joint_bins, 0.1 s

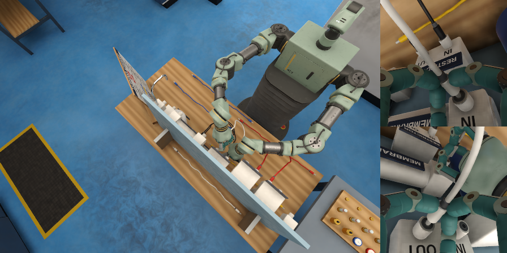R joints 94 14 -77 55 124 -100 -17, 667 -36 336, 16 34 -93, -3 94 34, 8, tips 0 -14 133, 8 7 132, -4 10 131. L joints 82 10 -86 62 106 -88 -12, 647 14 180, 18 -17 -97, 1 99 -17, 8, tips 0 14 133, 9 -7 132, -3 -9 131. Torso joints 385. Base. Camera 913 37 1301, -20 -26 -94, -70 71 -5

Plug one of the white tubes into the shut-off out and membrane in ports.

128 125 129 121 128 127 124 0 128 128 128 128 128 128 128 128 128 128 127 129 124 128 128 125 0 128 128 128 128 128 128 128 128 128 128 128 128 128
